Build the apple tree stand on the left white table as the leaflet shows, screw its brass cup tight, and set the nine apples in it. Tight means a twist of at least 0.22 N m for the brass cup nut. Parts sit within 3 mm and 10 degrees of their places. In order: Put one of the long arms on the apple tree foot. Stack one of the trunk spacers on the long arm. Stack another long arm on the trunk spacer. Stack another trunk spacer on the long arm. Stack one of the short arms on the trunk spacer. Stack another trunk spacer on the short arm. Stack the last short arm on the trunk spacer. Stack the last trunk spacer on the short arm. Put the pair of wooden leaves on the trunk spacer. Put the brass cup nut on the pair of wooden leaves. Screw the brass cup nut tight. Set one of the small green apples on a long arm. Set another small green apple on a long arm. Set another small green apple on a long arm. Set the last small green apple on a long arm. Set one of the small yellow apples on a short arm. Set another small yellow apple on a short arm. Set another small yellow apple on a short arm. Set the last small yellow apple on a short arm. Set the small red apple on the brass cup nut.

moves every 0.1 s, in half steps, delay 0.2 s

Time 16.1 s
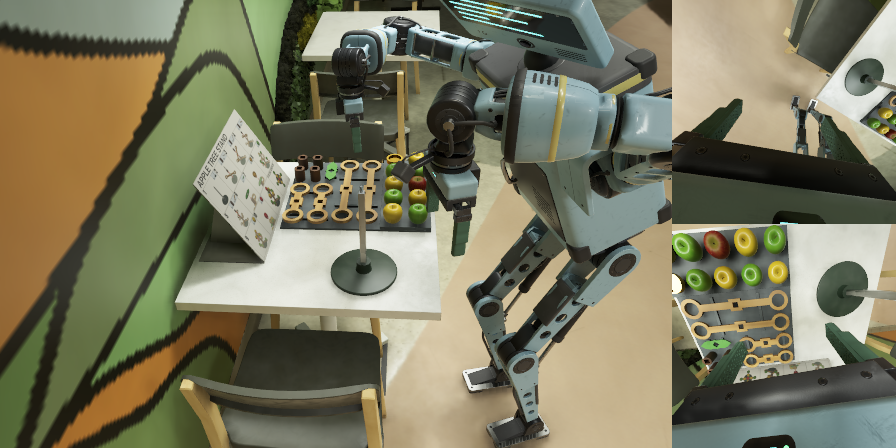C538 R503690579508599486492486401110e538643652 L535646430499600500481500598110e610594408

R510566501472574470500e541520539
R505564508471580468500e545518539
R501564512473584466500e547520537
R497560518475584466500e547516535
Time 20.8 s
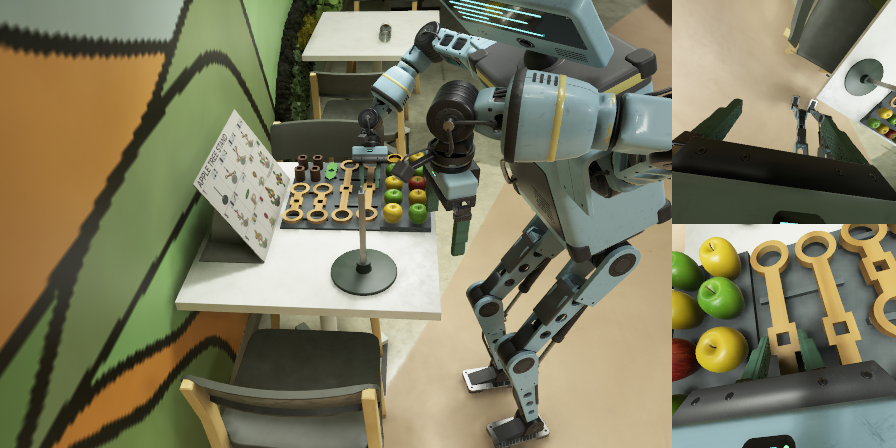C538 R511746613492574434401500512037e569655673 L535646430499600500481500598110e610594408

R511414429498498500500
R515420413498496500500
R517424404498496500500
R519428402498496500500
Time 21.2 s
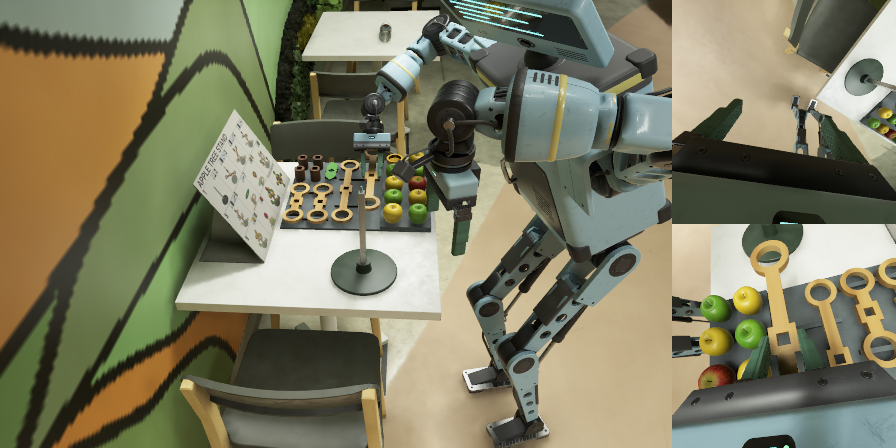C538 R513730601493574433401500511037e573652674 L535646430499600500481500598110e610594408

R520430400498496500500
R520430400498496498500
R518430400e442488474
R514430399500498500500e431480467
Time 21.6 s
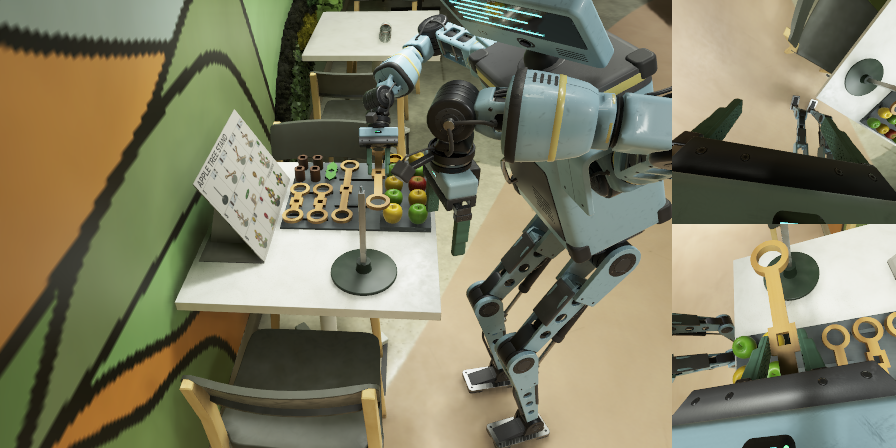C538 R518712576495574432400500507037e566651672 L535646430499600500481500598110e610594408

R510430399e425480458
R508432399e420478446
R502432400500504500500e417468434
R496432400500506500500e420462428
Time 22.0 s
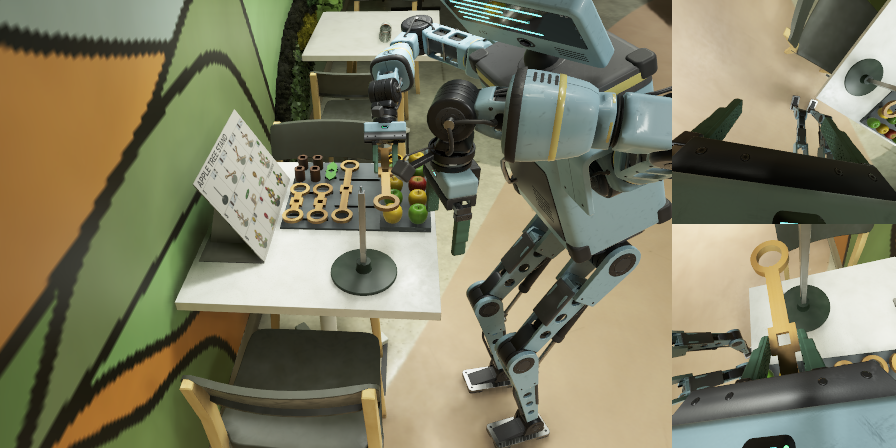C538 R520698556496574433400500506037e553648665 L535646430499600500481500598110e610594409

R487442405500506500500e428464423
R475454414500506500500e438466423
R471474438
R473490464500502500500
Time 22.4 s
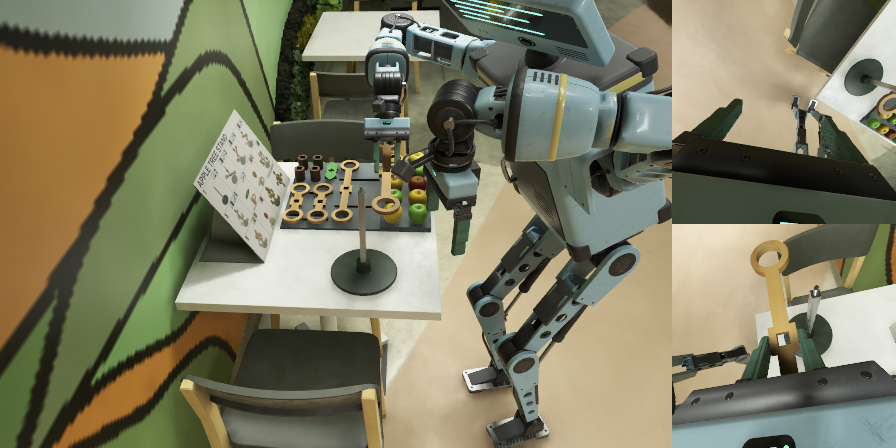C538 R517684532493574433401500511037e532638645 L535646430499600500481500598110e610594408

R483496485
hold
hold
hold
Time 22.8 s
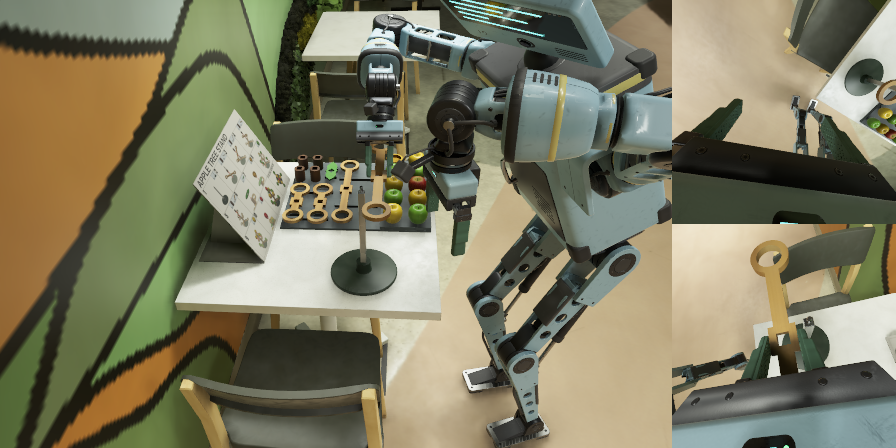C538 R513682528492574434401500512037e529637640 L535646430499600500481500598110e610594409

hold
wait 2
R481500491
R462502481
R452508474
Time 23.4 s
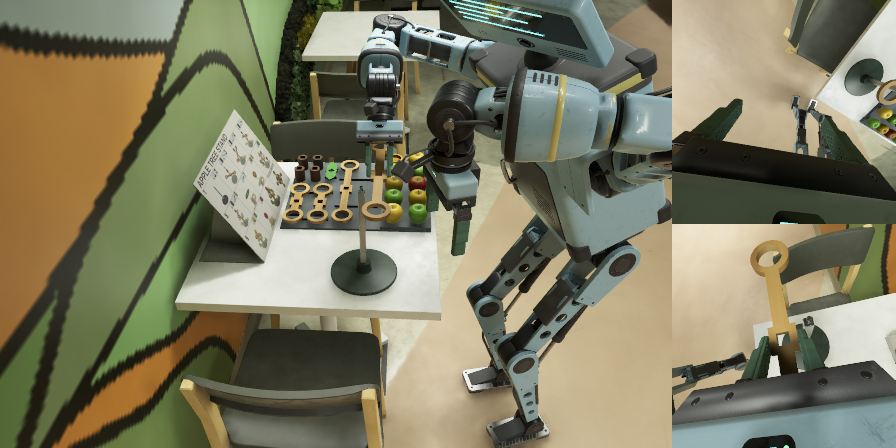C538 R513682527492574433401500512037e529637640 L535646430499600500481500598110e610594408

R450514474
R469522484
R490528495
R500528500
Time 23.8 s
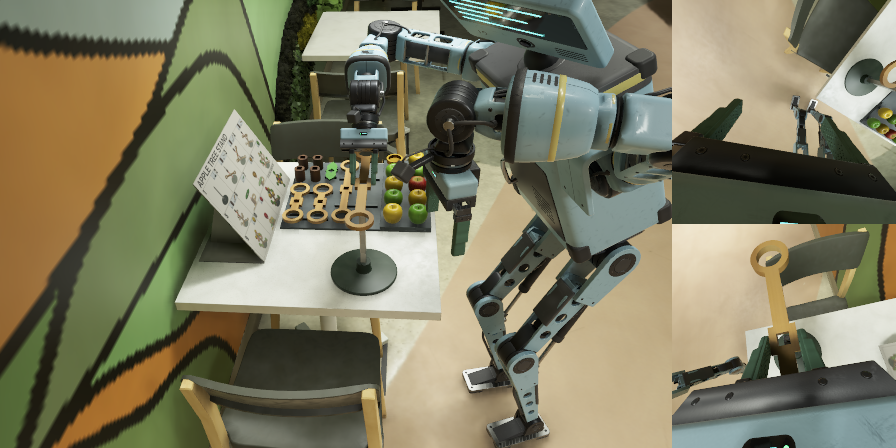C538 R503685522493574434401500511037e525640633 L535646429499600500481500598110e610594408

R500522502
Re500498500
R500504500
hold
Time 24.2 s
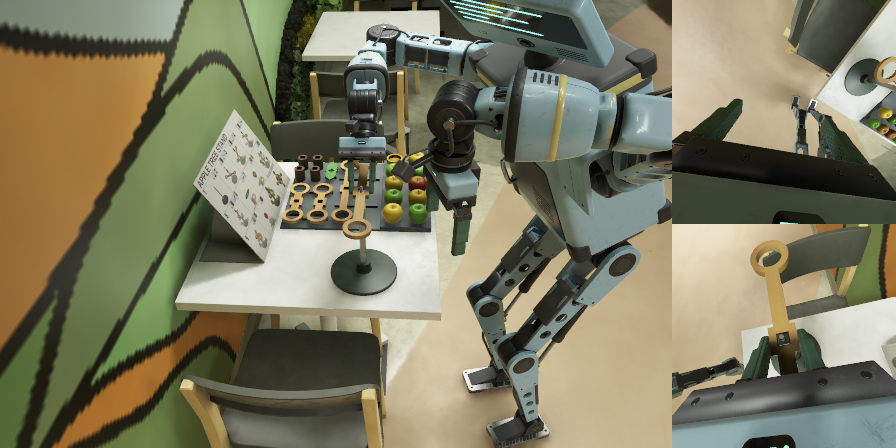C538 R502690522492574434401500512037e525642633 L535646430499600500481500598110e610594408

hold
R500518500
R500538500
R500562500
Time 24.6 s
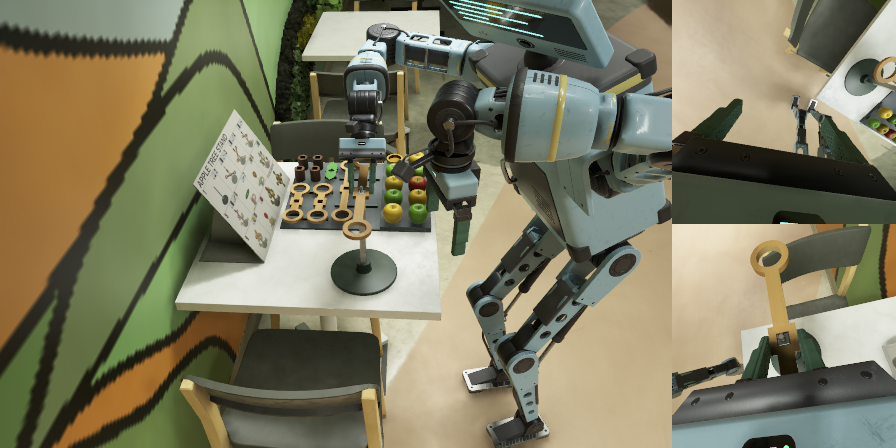C538 R502690522492574433401500512037e525642633 L535646430499600500481500598110e610594408

R500578500
R502586500e497538492
R502588500e497538490
R500590500e497542488
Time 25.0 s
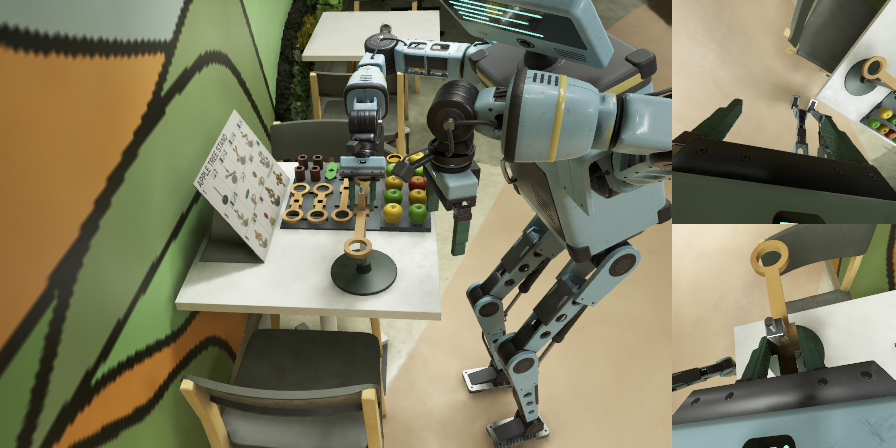C538 R502708522492574434401500511037e524650631 L535646430499600500481500598110e610594408

R502592500e499548486
R502588500e501546486
R502586500e501546484
R502576500e503542484
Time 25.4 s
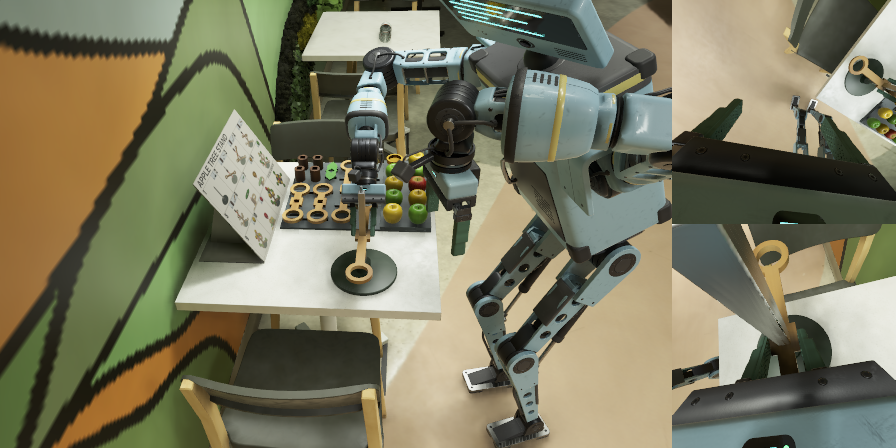C538 R502728522492574434401500512037e523660628 L535646430499600500481500598110e610594408

R502562500e503534486
R502544500
R502528500
hold
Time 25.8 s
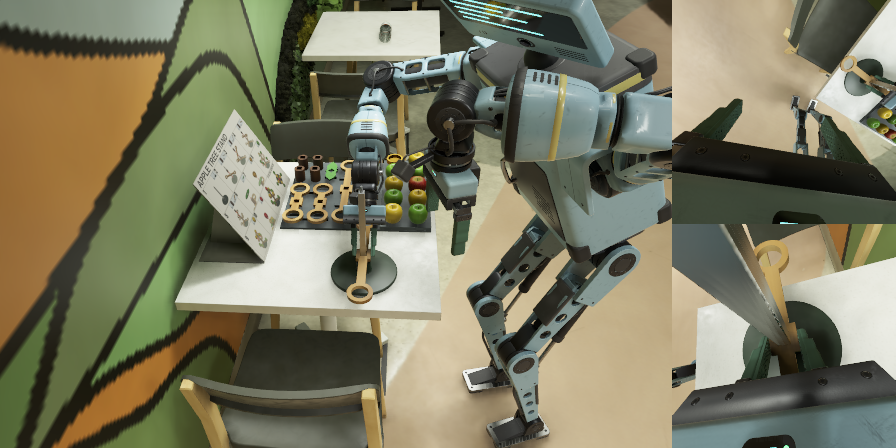C538 R502741522492574434401500512037e524667626 L535646430499600500481500598110e610594408

R502508500
hold
hold
R502508500502500498517
hold
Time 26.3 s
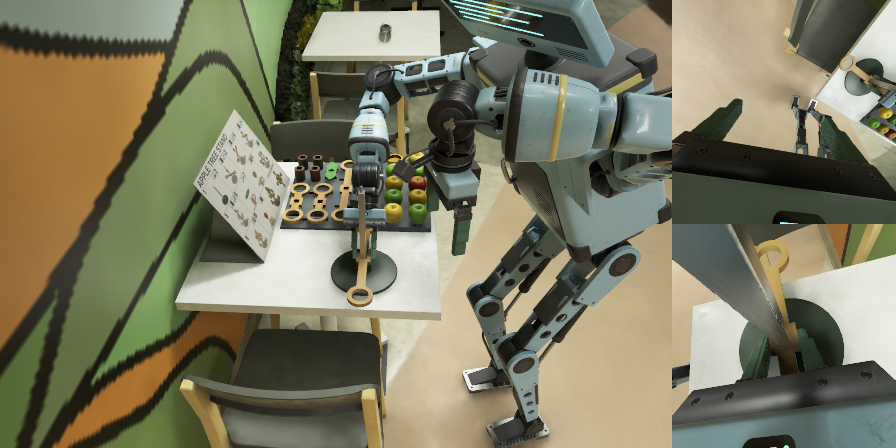C538 R502743522491574433401499512037e524669625 L536646430499600500481500598110e610594408

hold
hold
hold
hold
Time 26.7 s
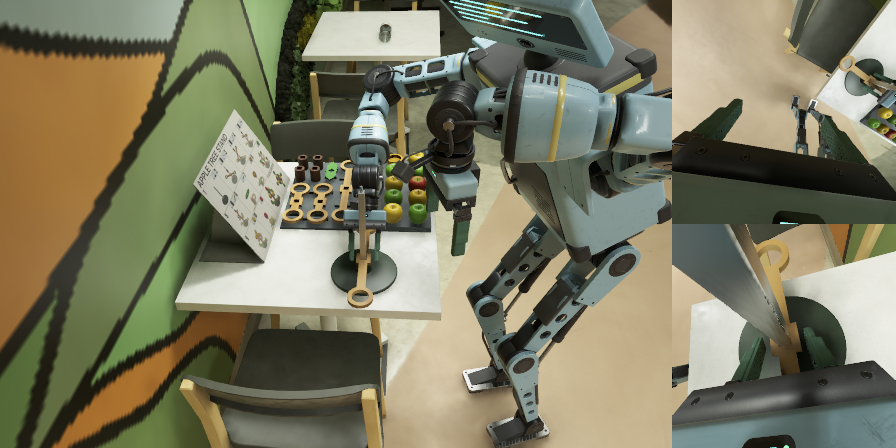C538 R502744522492574434401500512054e524669625 L535646430499600500481500598110e610594408

hold
hold
hold
R503486516
R503472536500500500494
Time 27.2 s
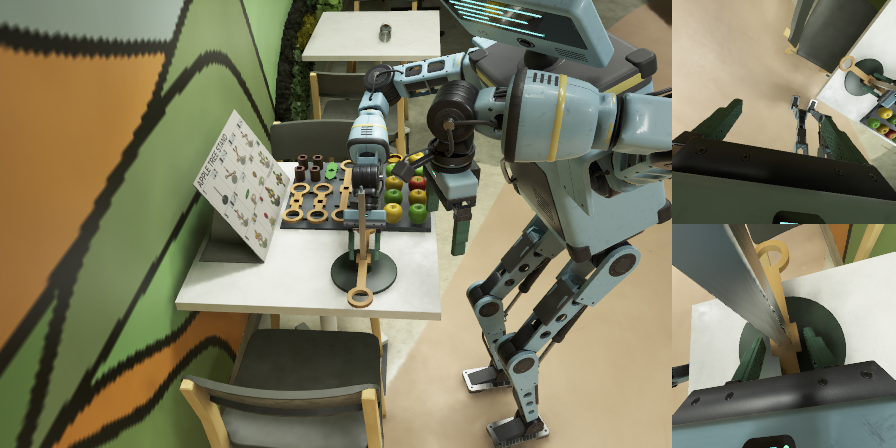C538 R502744522492575434401500512054e524669625 L535646430499600500481500598110e610594408

R497462562500506500500
R492460585500512500500e532464578
R484468604498516500500e545466585
R477478612498520498500e555472584
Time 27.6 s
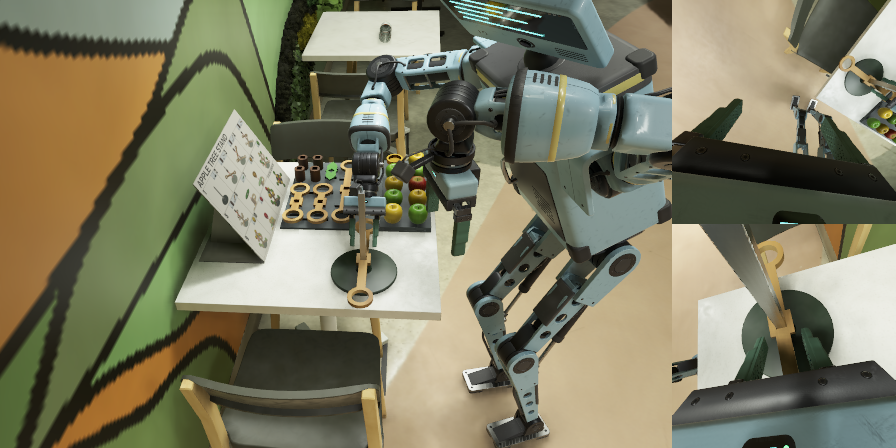C538 R502736535489575434401499516048e529663637 L535646430499600500481500598110e610594408

R471488615500522498500e560478580
R467494615500522500500e559482568
R465496615500524500500e559486558
R463496615502524500500e560486554
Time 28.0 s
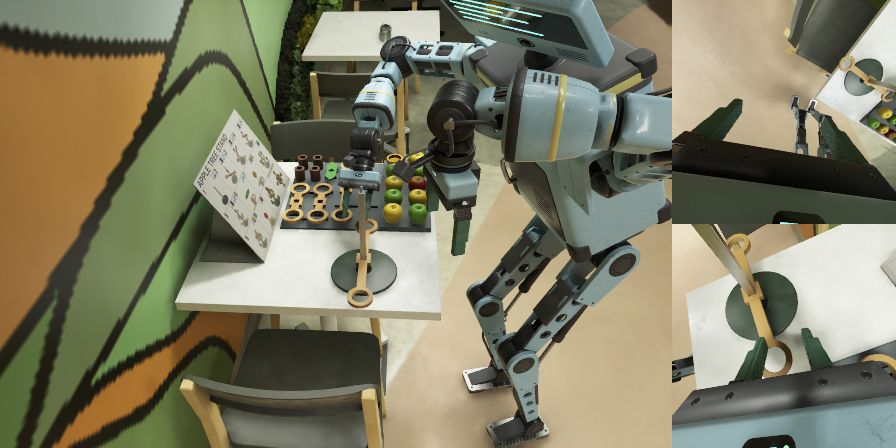C538 R496733561478574436405500532048e542658655 L535646430499600500481500598110e610594408

R465498615502524500500e558488546
R465500615500524500500e555490540
R463500617500524500500e553492534
R463498617500522500500e548492528
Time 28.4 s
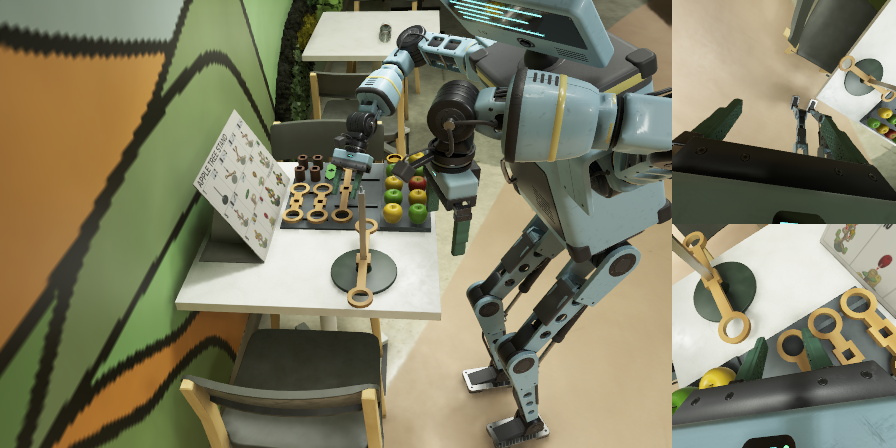C538 R488732586467574442413500549048e555655666 L535646430499600500481500598110e610594408

R465500617500522500500
R465500617502524500500
R465500617502524500500
R463500617500524500500
